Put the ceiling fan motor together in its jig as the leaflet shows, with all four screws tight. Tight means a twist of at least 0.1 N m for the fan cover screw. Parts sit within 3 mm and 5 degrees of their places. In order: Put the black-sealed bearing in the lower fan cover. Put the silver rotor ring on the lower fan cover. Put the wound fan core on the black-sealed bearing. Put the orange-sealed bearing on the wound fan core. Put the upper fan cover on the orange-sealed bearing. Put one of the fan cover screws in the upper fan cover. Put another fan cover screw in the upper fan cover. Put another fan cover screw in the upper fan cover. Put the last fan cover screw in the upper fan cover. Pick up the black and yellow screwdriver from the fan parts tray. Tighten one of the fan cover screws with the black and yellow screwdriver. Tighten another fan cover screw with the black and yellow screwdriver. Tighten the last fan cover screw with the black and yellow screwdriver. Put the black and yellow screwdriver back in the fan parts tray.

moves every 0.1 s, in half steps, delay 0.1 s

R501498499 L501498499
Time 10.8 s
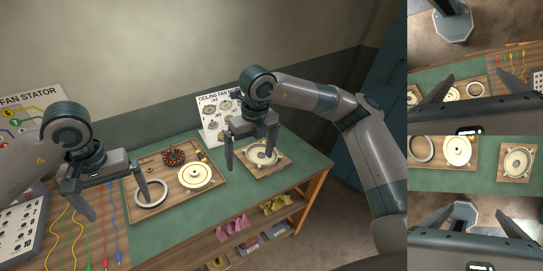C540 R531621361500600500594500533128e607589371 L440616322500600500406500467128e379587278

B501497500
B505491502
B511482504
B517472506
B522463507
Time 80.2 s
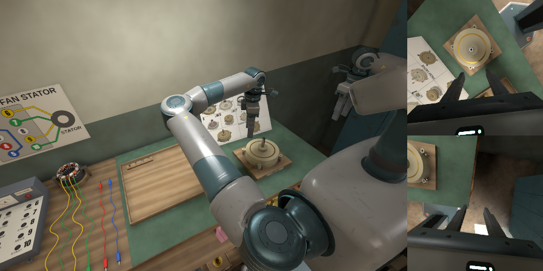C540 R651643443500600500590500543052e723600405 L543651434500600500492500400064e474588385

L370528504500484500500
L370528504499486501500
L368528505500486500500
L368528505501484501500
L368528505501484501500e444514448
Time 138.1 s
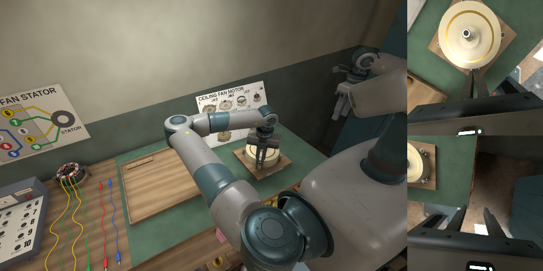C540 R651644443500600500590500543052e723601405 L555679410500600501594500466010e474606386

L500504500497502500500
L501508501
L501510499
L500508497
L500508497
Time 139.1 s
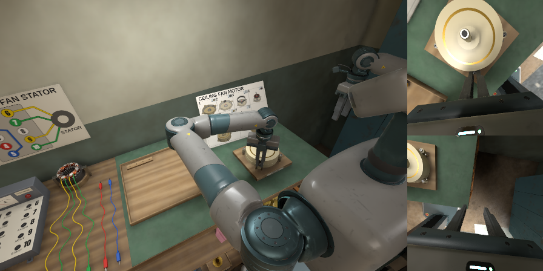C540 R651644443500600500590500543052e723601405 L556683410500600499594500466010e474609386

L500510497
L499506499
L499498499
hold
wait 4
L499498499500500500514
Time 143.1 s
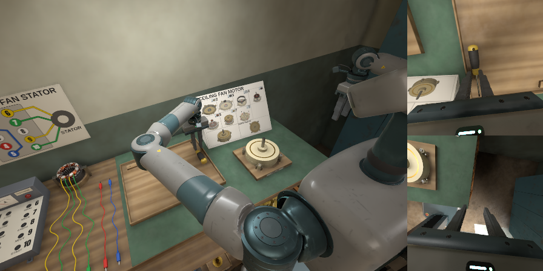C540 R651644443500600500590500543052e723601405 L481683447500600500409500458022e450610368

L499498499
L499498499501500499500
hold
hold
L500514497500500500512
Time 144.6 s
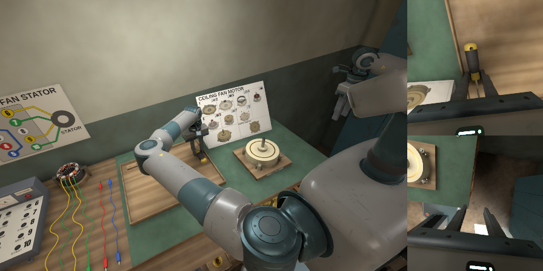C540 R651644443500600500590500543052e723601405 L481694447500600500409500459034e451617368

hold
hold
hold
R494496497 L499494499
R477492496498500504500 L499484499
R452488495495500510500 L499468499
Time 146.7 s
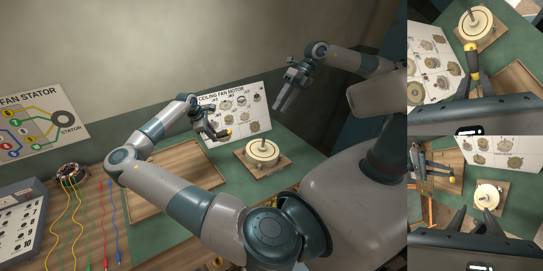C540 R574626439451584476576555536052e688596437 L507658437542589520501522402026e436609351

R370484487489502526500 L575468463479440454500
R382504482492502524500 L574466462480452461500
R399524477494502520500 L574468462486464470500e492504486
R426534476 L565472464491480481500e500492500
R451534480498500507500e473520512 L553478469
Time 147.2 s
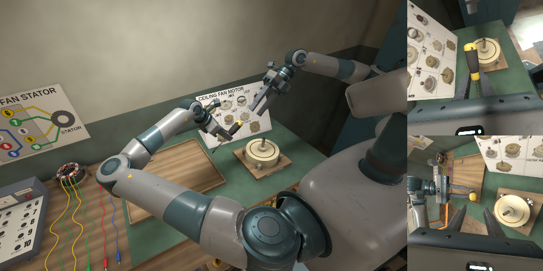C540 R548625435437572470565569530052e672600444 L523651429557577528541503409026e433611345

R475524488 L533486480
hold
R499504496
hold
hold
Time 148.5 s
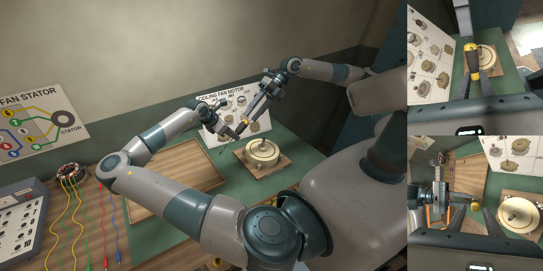C540 R544629433436571470564571530052e669602446 L529649426558576528543500410026e433609345

R488512492
R475528485
R460544477
R453550476
R451550474
R456548476
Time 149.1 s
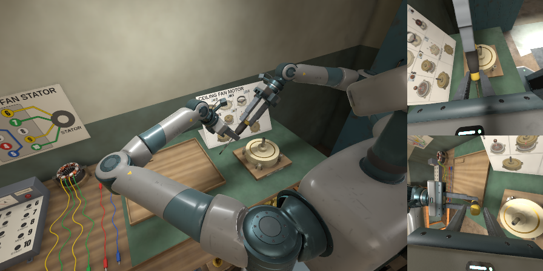C540 R538636431436571470564571530052e664605447 L529649426558576528543500410026e433609345

R465536480
R476526486
R486514491
hold
hold
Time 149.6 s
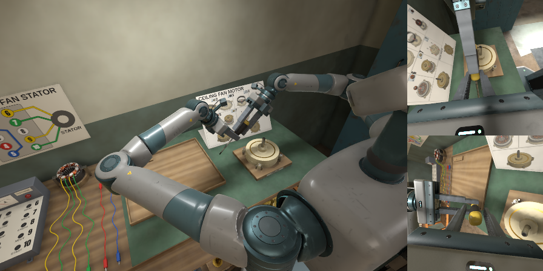C540 R531644427436571470564571530052e658609449 L529649426558576528543500410026e433609345

R501498499
hold
R501498499500500500460
R501498499500500500460
R501498499500500500460
hold
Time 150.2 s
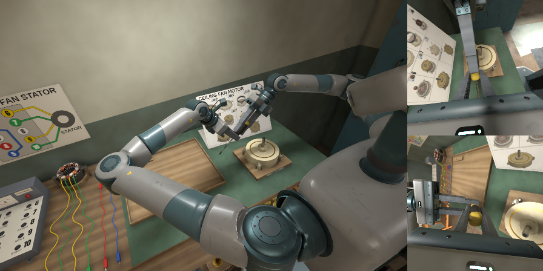C540 R531644427436571470564571530029e658609449 L529649426559576528543500410026e433609345

hold
hold
L500498497500500500520
hold
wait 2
L496490496
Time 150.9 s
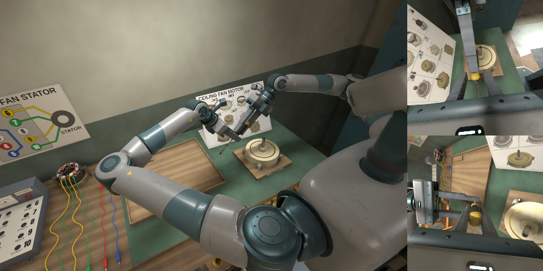C540 R531644427436571470564571530029e658609449 L529649426559576528543500410046e433609345

L483476491
L468456483
L453436476
L446426471
L443424471
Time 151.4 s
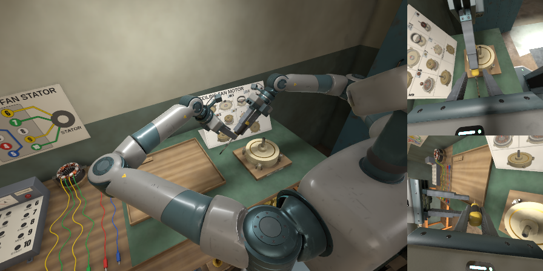C540 R531644427436571470564571530029e658609449 L523642424559576528543500410046e431606341

L451436474
L461446479
L474462486
hold
hold
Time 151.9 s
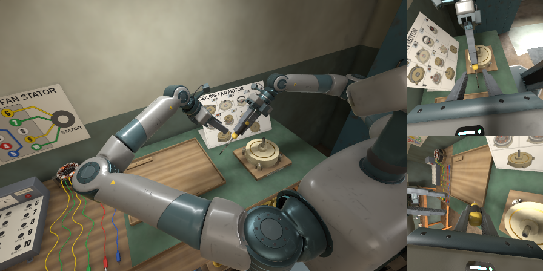C540 R531644427436571470564571530029e658609449 L514630419559576528543500410046e427601334

hold
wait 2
R513490493513490496500
R526484487524480491500
R545472478543462485500e484440504
R559468470553448478500e476424503
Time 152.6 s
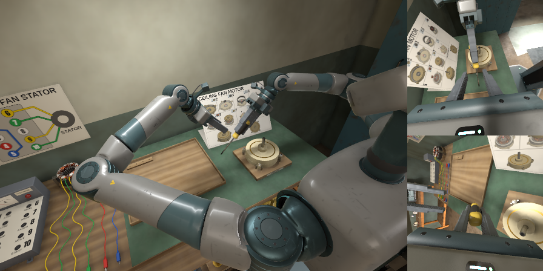C540 R533643427439574471564567537029e658607449 L514629419559576528543500410046e427601333

R569464463562434472500e463410502
R575464457563422465500e452406501
R578468455559414461500e435408498
R575474455555410457500e425414496
R567492457545414455500e417432496
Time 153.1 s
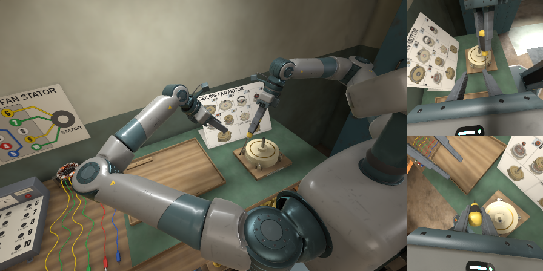C540 R547636419466593485542529586029e650589449 L514629419559576528543500410046e427601333

R554510461536420456500e412452497
R532528470522440465500
R512538481514460476500
R502530490506480489500
hold
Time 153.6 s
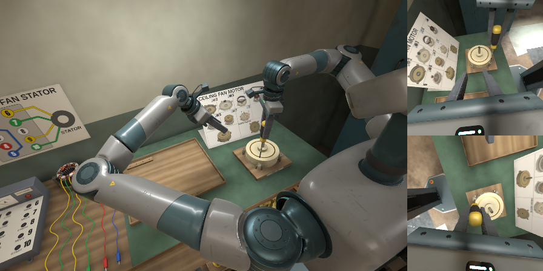C540 R556639412498600500495500600029e634579448 L513629419559576528543500410046e427601333

hold
R503500497
hold
R501502499
R500518500
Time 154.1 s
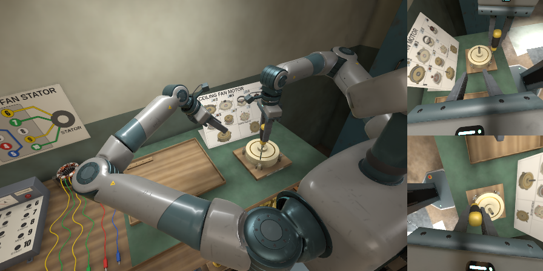C540 R556641412499600501491499600029e632580448 L514629419559576528543500410046e427601333

R500538500501500499500
R501548499
R501544499
R502528496
hold
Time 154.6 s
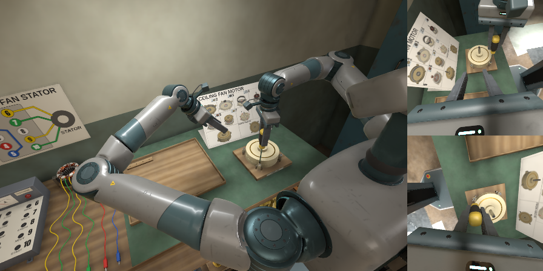C540 R556649412500600502491498600029e631585449 L514629419559576528543500410046e427601333

hold
hold
hold
R503512500499542501500e501498499
R503512500499584501500e503490497
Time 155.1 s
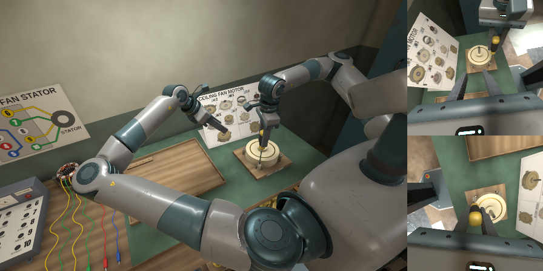C540 R556649412500600502491498600029e631585449 L514629419559576528543500410046e427601334

R503512500499616501500e502484496
R501512499499622501500e502484496 L501498499
R501512499501624501500
R501512499501626501500
R501512499501626501500
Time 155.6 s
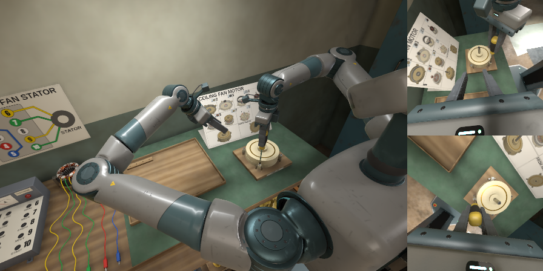C540 R556649412502600501561498579029e631580448 L514629419559576528543500410046e427601333

R503512500501626501500e504484496
R503512500501626501500e506480495
R503512500501626501500e506480495
R503512500501626501500e506482495
R503512500501626501500e506482495
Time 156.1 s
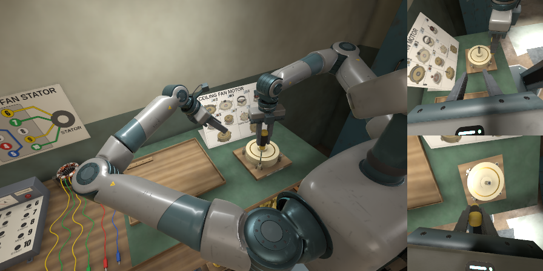C540 R556649411502600499600498498029e631575447 L514629419559576528543500410046e427601333

R503512500501626501500e504480493
R503512500503620500500e503480494
R503512500503584500500e499488496
R503512500503544500500e499496499
hold
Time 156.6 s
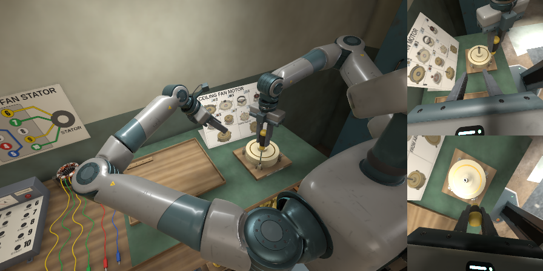C540 R556649411501600498563498422029e633570445 L514629419559576528543500410046e427601333

hold
hold
R504502502
R504494502
hold
R504496502
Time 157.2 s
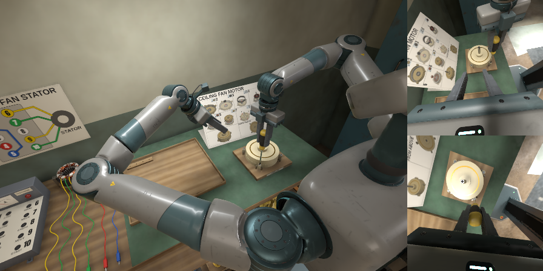C540 R556649411501600498558498418029e633569445 L513629419559576528543500410046e427601333

R504502499
R504508499
R504508499
hold
R503508500
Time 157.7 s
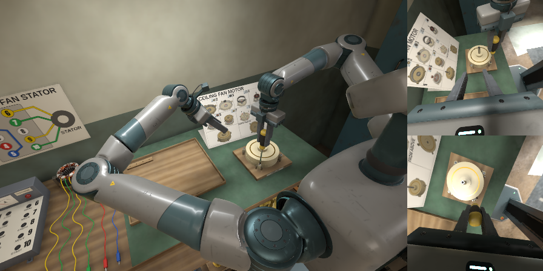C540 R557649412501600499558499419029e633569445 L514629419559576528543500410046e427601333

hold
hold
R504500499
R503494497
R499494496
R495496494
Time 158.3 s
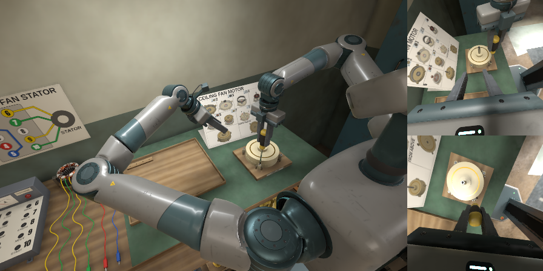C540 R557649412501600499558499418029e634569445 L513629419559576528543500410046e427601333

R495504494
R499510496
hold
hold
hold
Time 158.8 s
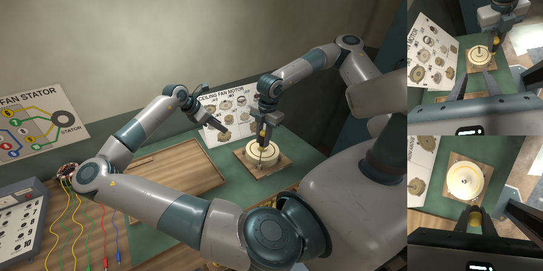C540 R556649411501600499558499418029e632569445 L514629419559576528543500410046e427601333

R501504499499546501500
R501504499499590501500e504482493
R501504499499624501500
R501502499500632503500
R501502499500634503500e503468486
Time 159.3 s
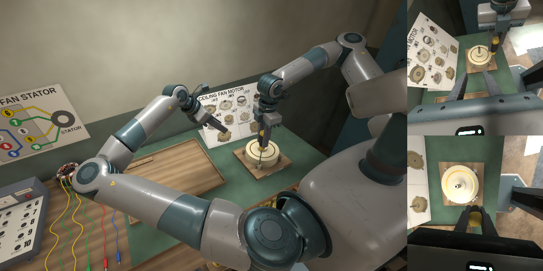C540 R556650411501600499521498402029e633566444 L514629419559576528543500410046e427601333

R501502499500634503500
R501502499500634503500
R500502497501634501500e496462481
R499502499501634501500
R499502499501634501500
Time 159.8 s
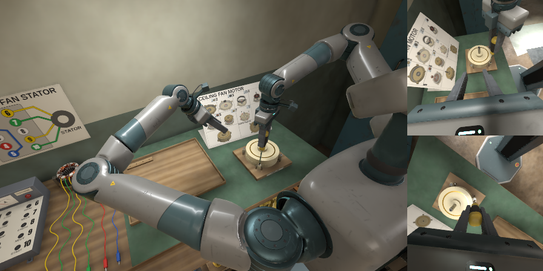C540 R556650411499600499429499430029e633559441 L514629419559576528543500410046e427601333

R500502500501636501500e490458477
R500502500501636501500
R500502500501634501500
R500502500501626501500e481454471
R500502500501590501500
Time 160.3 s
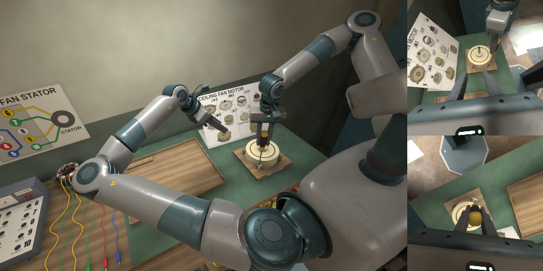C540 R556650411499600500403499522029e631549435 L514629419559576528543500410046e427601333

hold
hold
R501502501501504501500
hold
hold
